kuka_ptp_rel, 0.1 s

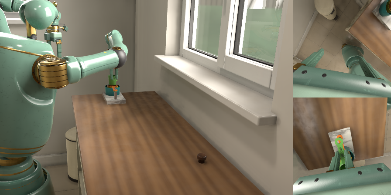R joints 109 -3 -80 60 -136 124 136, 582 44 137, 0 0 -100, -90 43 0, 15. L joints 21 135 14 129 164 -91 63, 366 303 246, 0 0 -100, 0 -100 0, 110. Torso joints 189. Base. Camera -349 -1294 541, 63 72 -30, 76 -65 3

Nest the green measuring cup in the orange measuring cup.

R: PTP_REL {A1 -0.18, A2 -0.03, A3 -0.03, A4 -0.03, A5 -0.06, A6 -0.17, A7 0.07}
R: GRIP(9.5)
